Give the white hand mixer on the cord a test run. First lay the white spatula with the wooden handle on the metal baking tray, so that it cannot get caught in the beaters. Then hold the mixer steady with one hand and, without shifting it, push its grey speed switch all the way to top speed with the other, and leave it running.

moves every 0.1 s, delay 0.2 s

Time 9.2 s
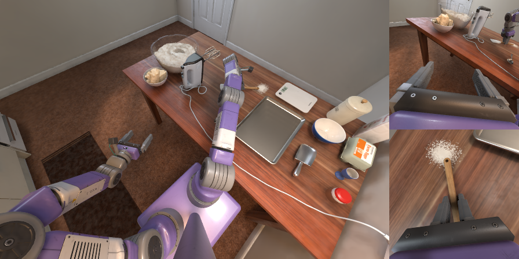C562 R581672423556583501493506400016e537616348 L432650322523537590597495478094e422565230

hold
R501489497
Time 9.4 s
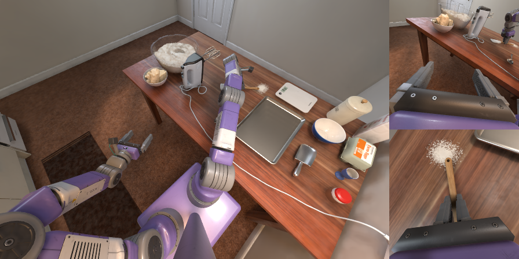C562 R581672423556583502493507400015e537616348 L432650322523537590597495478094e422565230

R503476493
R505464489
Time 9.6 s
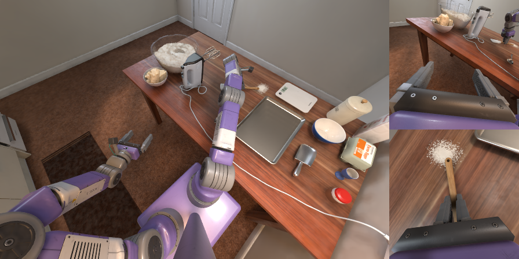C562 R582669422556583502493507400015e538614347 L432650322523537590597495478094e422565229

R506461485
R511466475500498500500e506454475
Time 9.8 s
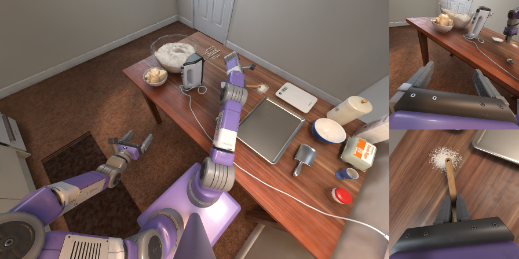C562 R583661419556583502493507400015e539608345 L432650322523537590597495478094e422565229

R515475465500495500500e508446465
R518488458500493501500
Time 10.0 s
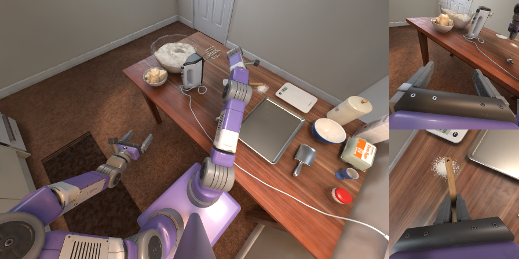C562 R586654413557582504496507400015e540598340 L432650322523537590597495478094e422565229

R519499456499492501500
R518505455499492500500
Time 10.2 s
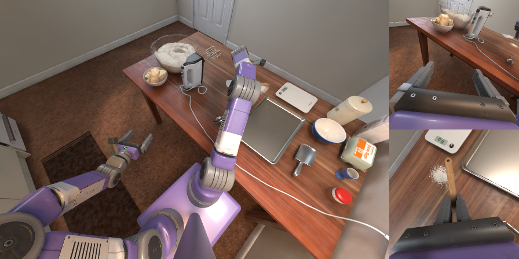C562 R590652404556583507502507400015e542586331 L432650322523537590597495478094e422565229

R518506455500492500500
R519505455500492500500
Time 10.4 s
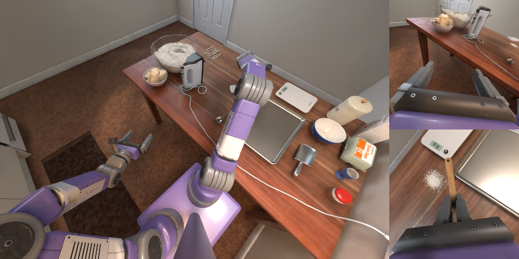C562 R593653397556582510506507400015e544579322 L432650322523537590597495478094e422565229

R519505455499492501500
R518505455499492501500
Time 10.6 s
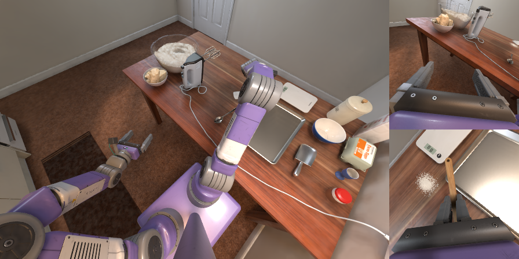C562 R598654384555582514514507401015e545573314 L432650322523537590597495478094e422565229

R519505455500492500500
R519505456500492500500
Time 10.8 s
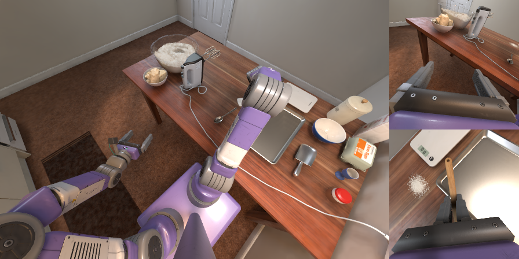C562 R602655374554583517520507402015e545569307 L432650322523537590597495478094e422565229

R518505457499492500500
R516505461500492500500
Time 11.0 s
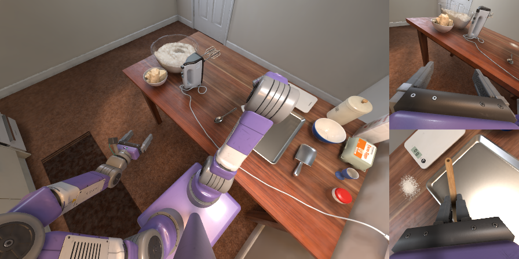C562 R607656365553583520526507404015e544566301 L432650322523537590597495478094e422565229

R514504466500494500500
R511502474500496501500
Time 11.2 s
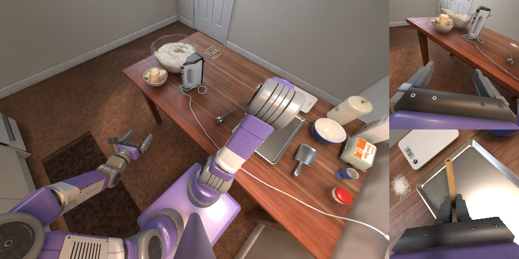C562 R609657358552582523531507405015e543564296 L432650322523537590597495478094e422565229

R508501482500497501500
R504501491499498500500
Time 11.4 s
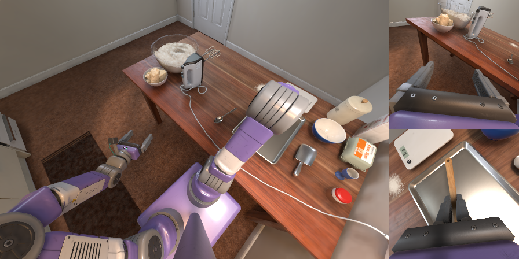C562 R612658351550583525535508407015e543563294 L432650322523537590597495478094e422565229

hold
R500500500
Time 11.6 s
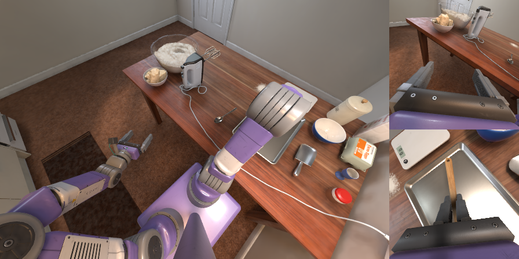C562 R613658350550583525536507407015e542562293 L432650322523537590597495478094e422565229

hold
R500502500
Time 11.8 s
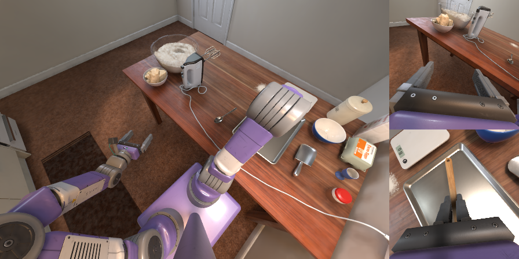C562 R613658350550583525536507407015e542562293 L432650322523537590597495478094e422565229

R500512500
R500522500
R500523500501500500500
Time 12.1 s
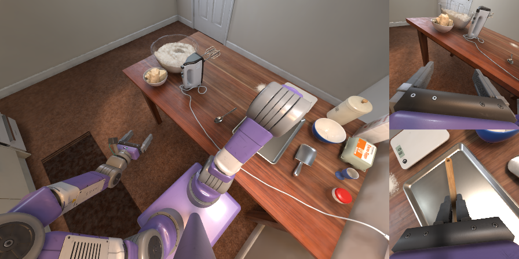C562 R613660350550583525536507407015e543563294 L432650322523537590597495478094e422565229

R500518500
R500514499
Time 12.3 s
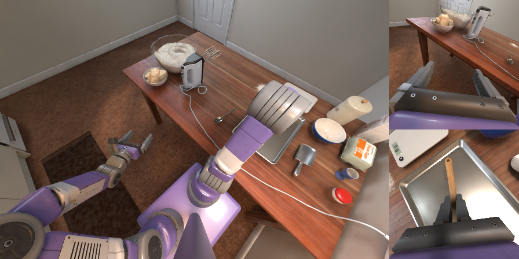C562 R613664350550583525536507407015e545564297 L432650322523537590597495478094e422565229

R499513500500500500529
R499508500
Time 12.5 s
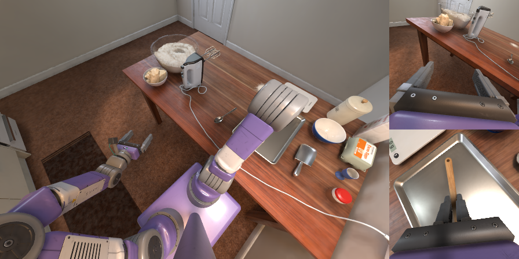C562 R613668350550583526536507407015e546566299 L432650322523537590597495478094e422565229

hold
hold
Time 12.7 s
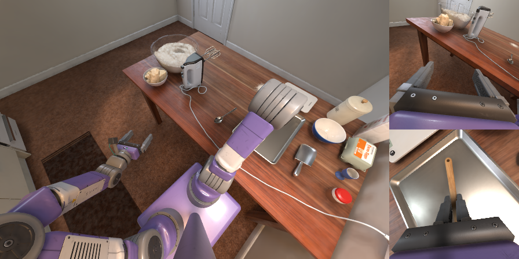C562 R613670350550583526536507407015e546566300 L432650322523537590597495478094e422565229

hold
hold
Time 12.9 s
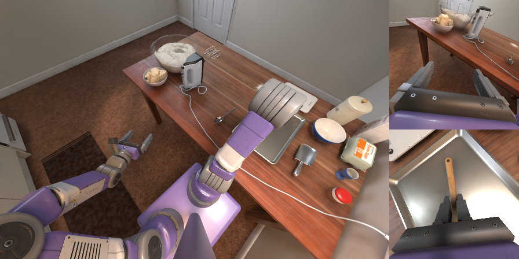C562 R613670350550582526536508407039e546566300 L432650322523537590597495478094e422565229

hold
hold
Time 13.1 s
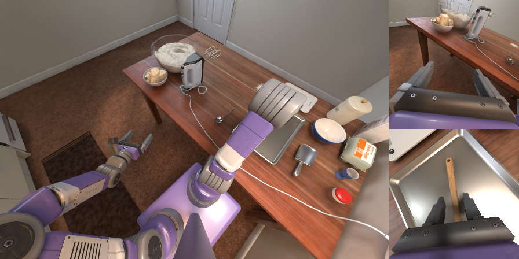C562 R613670350550582526536507407044e546566300 L432650322523537590597495478094e422565229

R500488499
R498473499
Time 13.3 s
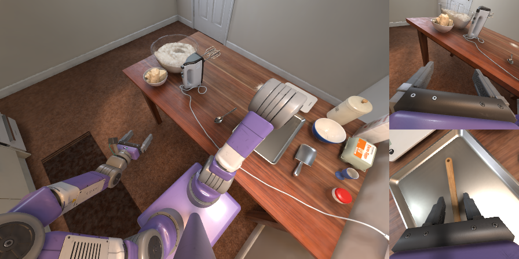C562 R613670349550583526536507407044e546566300 L432650322523537590597495478094e422565229

R494460500
R489457501499499500500
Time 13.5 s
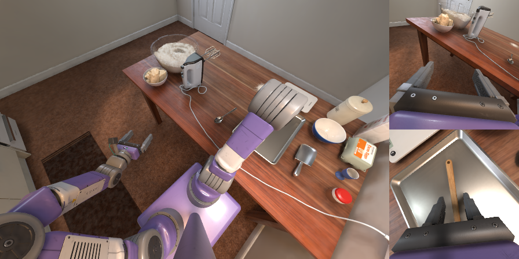C562 R612665349550582526536507407044e544564296 L432650322523537590597495478094e422565229

R477462506499498501500
R465470511499497501497e483491478
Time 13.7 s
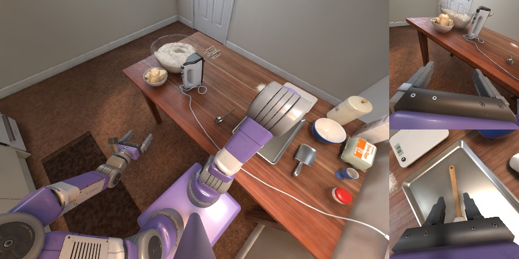C562 R609653350550583526536507407044e541561290 L432650322523537590597495478094e422565229

R456480515499497500500
R453488517499497500500
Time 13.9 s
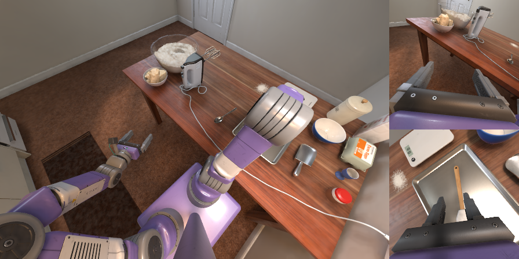C562 R600647353549583527539507408044e537559285 L432650322522537590597495478094e422565229

R451492519499496501500
R451492519498496501500
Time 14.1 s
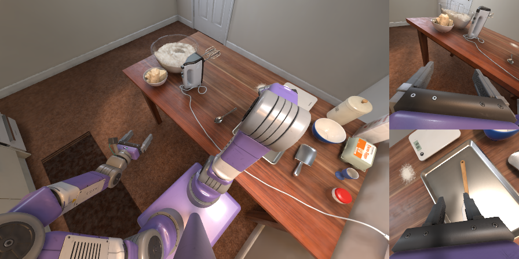C562 R590645357548583527541506409041e534558282 L432650322522537590597495478094e422565229

R450492518498497501500
R451492518499497501497
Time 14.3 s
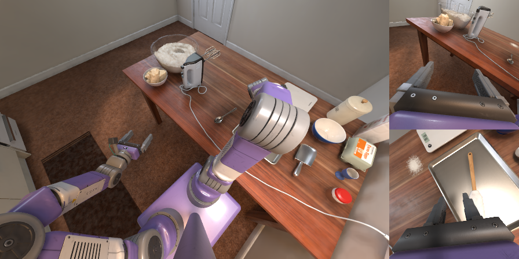C562 R581643360547584527543505410041e533558281 L432650322522537590597495478094e422565229

R451492518499496501500
R451492519499496501500
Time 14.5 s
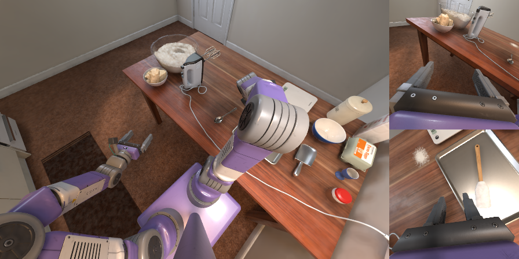C562 R568641365546584528546504411038e533558281 L432650322522537590597495478094e422565229

R451492519499496501500
R451492518499496501500
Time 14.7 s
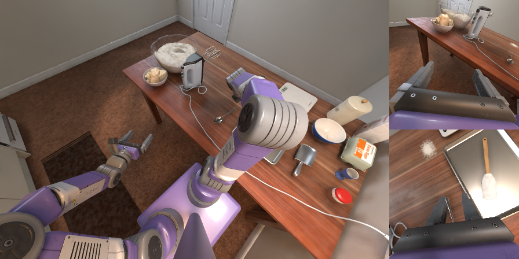C562 R560640368545585529548504412038e533558283 L432650322522537590597495478094e422565229

R451492518499496501500
R451492519499496501497 L501500502500501500497
